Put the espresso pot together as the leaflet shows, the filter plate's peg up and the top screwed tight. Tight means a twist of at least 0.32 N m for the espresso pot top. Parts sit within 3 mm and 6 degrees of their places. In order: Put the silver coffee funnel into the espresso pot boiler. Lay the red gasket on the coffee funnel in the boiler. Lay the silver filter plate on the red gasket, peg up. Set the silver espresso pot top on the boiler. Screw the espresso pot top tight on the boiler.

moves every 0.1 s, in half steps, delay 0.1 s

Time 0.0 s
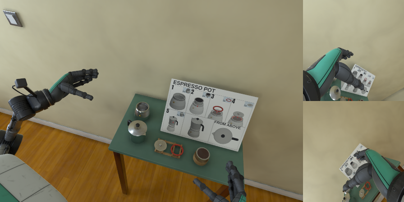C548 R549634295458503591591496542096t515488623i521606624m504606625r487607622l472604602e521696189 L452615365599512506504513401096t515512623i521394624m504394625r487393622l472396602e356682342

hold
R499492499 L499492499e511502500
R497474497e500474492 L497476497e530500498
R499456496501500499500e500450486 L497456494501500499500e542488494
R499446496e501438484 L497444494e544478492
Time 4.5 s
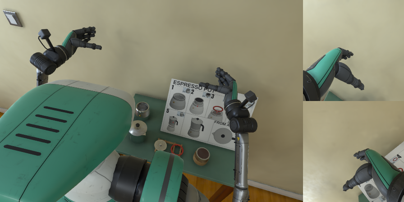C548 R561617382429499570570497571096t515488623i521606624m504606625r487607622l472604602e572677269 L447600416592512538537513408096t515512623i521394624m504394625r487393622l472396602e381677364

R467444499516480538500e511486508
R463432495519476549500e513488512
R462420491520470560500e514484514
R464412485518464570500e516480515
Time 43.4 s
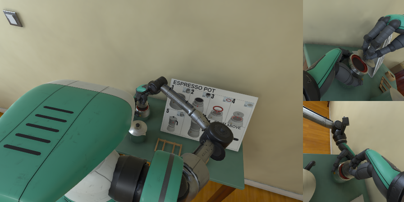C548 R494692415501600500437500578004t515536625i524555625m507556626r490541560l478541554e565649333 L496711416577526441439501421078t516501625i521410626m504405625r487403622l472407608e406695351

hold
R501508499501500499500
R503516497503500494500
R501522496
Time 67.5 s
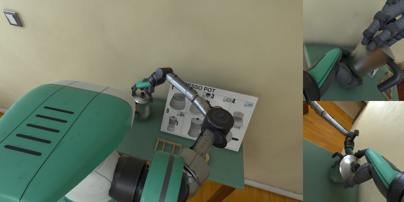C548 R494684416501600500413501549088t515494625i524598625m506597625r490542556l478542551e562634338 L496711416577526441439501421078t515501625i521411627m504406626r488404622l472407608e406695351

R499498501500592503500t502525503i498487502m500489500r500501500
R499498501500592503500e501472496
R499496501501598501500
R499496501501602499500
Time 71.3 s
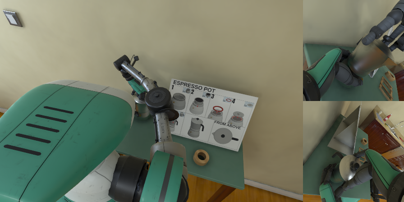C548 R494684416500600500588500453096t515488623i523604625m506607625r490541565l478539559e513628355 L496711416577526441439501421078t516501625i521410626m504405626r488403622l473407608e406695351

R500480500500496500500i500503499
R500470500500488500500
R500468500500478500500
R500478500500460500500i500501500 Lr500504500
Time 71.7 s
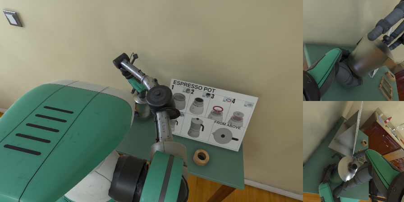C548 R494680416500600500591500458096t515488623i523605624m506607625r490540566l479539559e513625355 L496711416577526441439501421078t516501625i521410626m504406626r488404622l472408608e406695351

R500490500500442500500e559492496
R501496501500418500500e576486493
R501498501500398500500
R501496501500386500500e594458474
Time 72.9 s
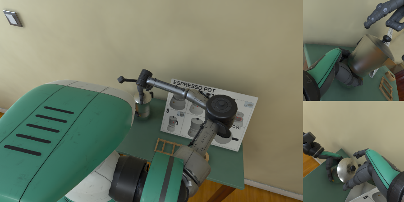C548 R494678416501600500493501600096t515488623i523606624m506607625r490540566l479539559e560618338 L496711416577526441439501421078t516501625i521410626m504406626r488404622l472408608e406695351

R501500501500400503500
R503500503500404503500
R500502503499404501500
R499502501499404501500e476562524
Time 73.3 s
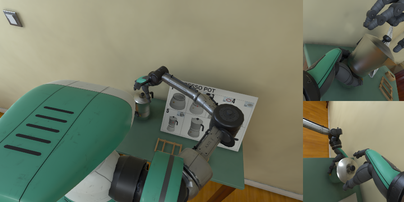C548 R494678416501600501431500573096t515488623i523606624m506607625r490540566l479539559e566625334 L496711416577526441439501421078t516501625i521410626m504405626r488403622l472408608e406695351

R499502499499408501500
R500502500499416501500
R500508500499434501500
R499520499499454501500 Lr500505501l501502501
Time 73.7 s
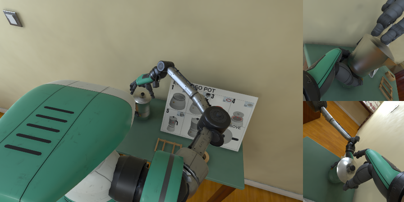C548 R494678416500600500402500520096t515488623i523606624m506607625r490540566l479539559e560635340 L496711416577526441439501421078t516501625i521410626m504406626r488404622l472408608e406695351

R500530500500474500500
R500534500500488500500
R500526500500496500500
Lr500504500
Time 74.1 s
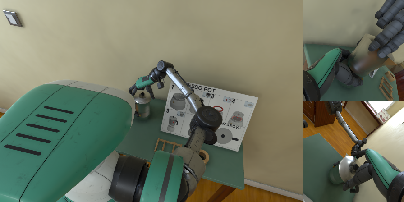C548 R494684416500600500400500504096t515488623i523606624m506607625r490540566l479539559e555639344 L496711416577526441439501421078t516501625i521410627m504406626r488404622l473408608e406695351

hold
Ri500498501m500499500
Rt500506501i500492501m500494500
Rt500511501i500491501m500488500
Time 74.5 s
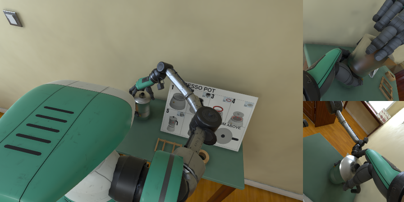C548 R494685416500600500400500504096t515488623i523605625m506606625r490540566l479539559e554639344 L496711416577526441439501421078t516501625i521410627m504406626r488404622l473408608e406695351

Rt499505501m500489500
Rt499510502i500499500m500501500r500500499l500500499
R500498500500506500500t500510503m500503501r500501498l500500498
R500498500500520500500t500516502i500495501m500497500r500500497l500500497e518490490
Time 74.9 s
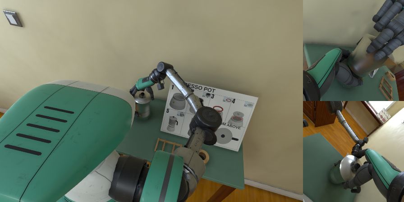C548 R494685416500600500400500504091t515493624i524600626m506599626r490540565l479539559e555639343 L496711416577526441439501421078t516501625i521411627m504406626r488404622l473408608e406695351

R499500499500538500500i499491501r500500497
R497500500500554500500t501515501i499490501m500494499r500500497l500500498
R499498501500572500500t502516501m500494500l500501498
R499498501500588500500t502518502r500501498
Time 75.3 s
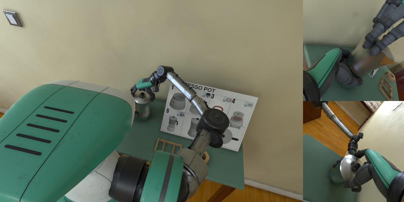C548 R494685416500600500405500532088t514495624i524598625m506598625r490540562l479540556e560638340 L496711416577526441439501421078t516501625i521411626m504406626r488404622l473408608e406695351

R500496500501594501500t502519502i498492502m500494501r500501498l500501498e533454474
R499496499501594501500t502519502i498491502m500493501
R500498500500594500500t502520501i498489502m500492500r500501498e504474496
R499496501500596500500t502521501i498488502m500491500l500500499
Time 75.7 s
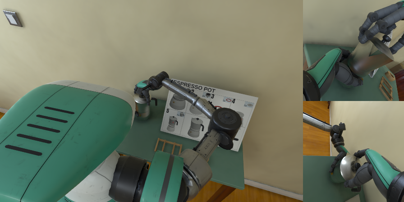C548 R494685416500600500442500582087t515496624i524599625m506598626r490541559l478541554e566630335 L496711416577526441439501421078t516501625i521411626m504406626r488404622l473408608e406695351

R499496501500600500500t502522501i499487502m500490500
R499496501500602500500t502523501i499486502r500501499l500500499
R499496501500602500500t502524501m500489500r500501499
R499496501501602499500t502526501i498485502r499501498l501501499
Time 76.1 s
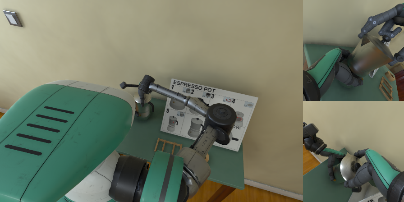C548 R494685416499600500506500600087t515497624i524599625m506598626r490542558l478541553e563628338 L496711416577526441439501421078t516501625i521410626m504406626r488404622l473408608e406695351

R499496501500602497500e423494548
R497496500499602499500e413484547
R499494499499596499500
R499496499499584499500
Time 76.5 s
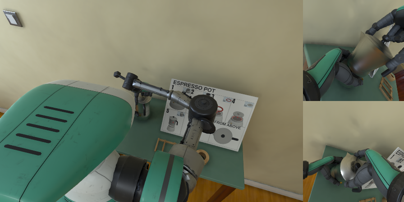C548 R494685416499600501568500574086t515497624i524599625m505598626r489543557l479542552e549627347 L496711416577526441439501421078t516501625i521410626m504406626r488404622l473408608e406695351

R500496497499570499500
R500494497499556499500
R500496497497546500500e458500512
R499496499497540500500e461488509
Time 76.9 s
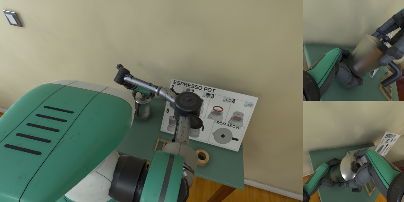C548 R494685416500600501593500537086t515497624i524599625m506598626r489543557l478542552e537629352 L496711416577526441439501421078t516501625i521411627m504406626r488404622l473408608e406695351

R499494499500540500500t504526501i498485502m501488500l500500499
R499494499500542500500e462496508 Lt497476499r501505501l499502501
R499494499500542500500t507526501i497485502
R500494497499542501500
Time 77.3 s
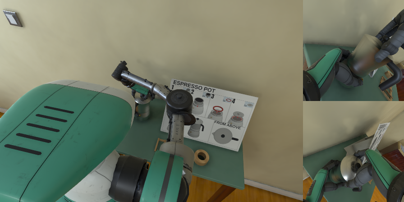C548 R494685416500600501599500510086t512497624i525599626m507598626r489543556l478542551e530628354 L496711416576526441438501421078t516501624i521411627m504406626r488404622l473408608e406695351

R500494497499542501500 Lt498475500m499506499r501503500
R501496499500542500500t509526501i496485502e463502504
R499496499500536500500
R500494500500522500500
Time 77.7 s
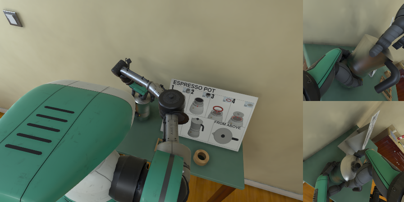C548 R494685416500600500599500484086t512497624i525599626m507598626r489543556l478542551e523630355 L496711416576526440438501422078t515502624i521411627m504406625r489404622l472408608e406695352

Rt511526501m499487500
Lt500475501r499504500
Rt513526501m498487500
Lt501473500i499510500m500508500
hold
Rt507514501i497492501m499493500 Lt501485501i500505500m500504500r500502500l500501500
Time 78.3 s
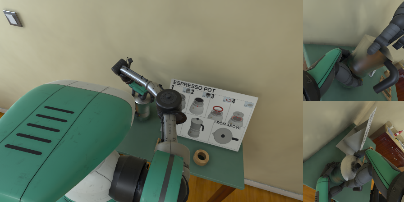C548 R494685416500600500598500480086t514497624i525598626m507598626r489543556l478542551e521630355 L496711416575526439437501422078t514502624i522411627m504406625r488404622l472408608e406695352

Rt500501500i500499500m500499500 Lt500499500i500501500m499500500r500501500l500501500
Rt499499500i500501500m500501500 Lt500501500i500499500m500499500r500499500l500499500
Rt499499500i500502500m500502500 Lt499501500i500498500m500498500r500498500
Rt500499500i500502500m500502500 Lt499501500i500497500m500497499r500497500
Rt500498500i500502500m500502500 Lt499501501i500497501m500497500r500496500l499497499
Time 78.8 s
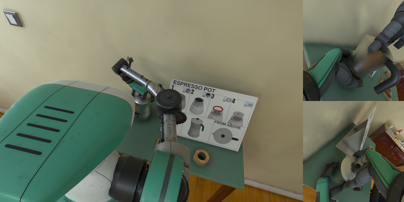C548 R494685416500600500598500478091t513495624i525601625m506600626r489543556l478542551e521630355 L496712416576526440438501421083t515505624i522410627m504405625r488403622l473408608e406695351

Rt501493499i499504499m500505500r500498502l500499501 L500498500t500504500i500493500m500492500r500492500l499491496
Rr500499504l501498505 Lt500507499i499491499m500491500r500494500l500491496
Rt501496499r501497505l500499504 Lt501505499i499490498m500493500r499496500l500492496
Rt501499500m500501499r500499506l500499503 Li499493498l500495497
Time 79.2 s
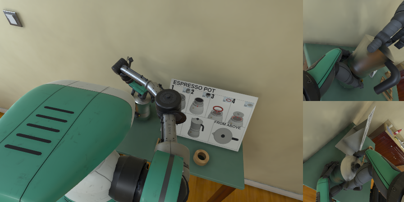C548 R494684416500600500597500478096t514489623i524605624m507605626r490541558l478540553e520630355 L496711416577526441439501421096t514510624i522402627m504397625r488395622l472401605e406695351

Rt501500500l500500502 Li500496499r500499500
Rr500501503
Rr500500502l501500502
Rr500500502
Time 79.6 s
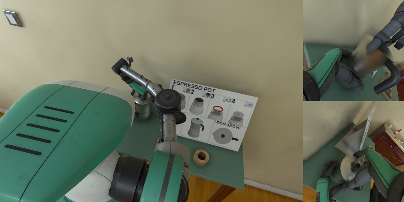C548 R494685416500600500597500478096t515488623i524605624m507606625r490541565l478540557e520630355 L496711416577526441439501421096t515513623i521396625m504394625r488393622l473398604e406695351

Rl500500502
Rl500500502
hold
hold
Rl501499500
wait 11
R499492499e499486499
R499478499e500478497
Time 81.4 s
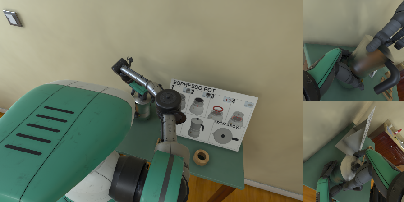C548 R494685416500600500597500478096t515488623i524605624m507606625r490540566l479539559e520630355 L496711416577526441439501421096t515513623i521396625m504394625r488393622l473398604e406695351

R500462500e499464496 L493496504
R501452499501500501500e504462496 L480492515
R500440494507500501500e515454493 L462484528
R503434486514500503500e539452488 L450478538
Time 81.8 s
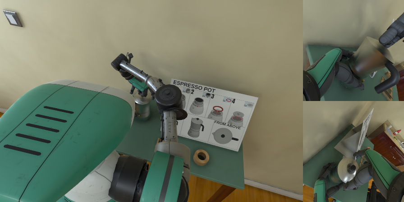C548 R494677416500600501597500478096t515488623i524605624m507606625r490540566l479539559e520624354 L493711418577526441439501421096t515513623i521396625m504394625r488393622l473398604e405695352

R505430472524500504500e562444482 L443472542
R509434453531500505500e576432470 L441472544
R509442439531500505500e574424460 L443468542
R510460432526500505500e560422455 L443466542
